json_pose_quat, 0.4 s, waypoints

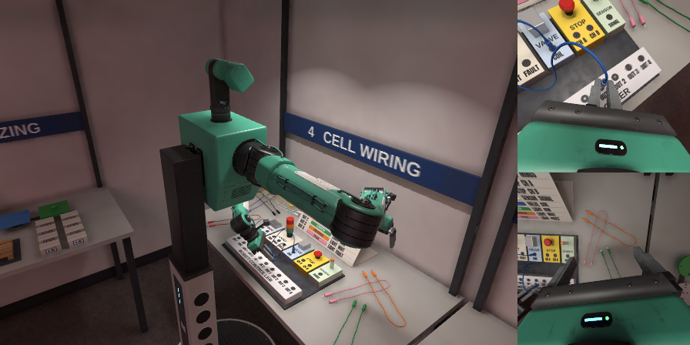R 434 -457 337, 34 8 -94, 22 -98 0, 110. L 215 -96 111, 46 -44 -77, -69 -72 0, 12. Base. Camera -509 -1103 1089, 50 76 -42, 83 -55 -1
{"right": {"position": [0.434, -0.457, 0.337], "rotation": [0.020, -0.978, -0.109, -0.177], "gripper": 0.110}, "left": {"position": [0.215, -0.096, 0.111], "rotation": [0.127, 0.873, -0.350, 0.314], "gripper": 0.012}, "base": [0.000, 0.000, 0.000]}

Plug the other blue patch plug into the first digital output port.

{"right": {"position": [0.435, -0.456, 0.337]}, "left": {"position": [0.216, -0.095, 0.086], "rotation": [0.127, 0.873, -0.352, 0.313], "gripper": 0.000}}
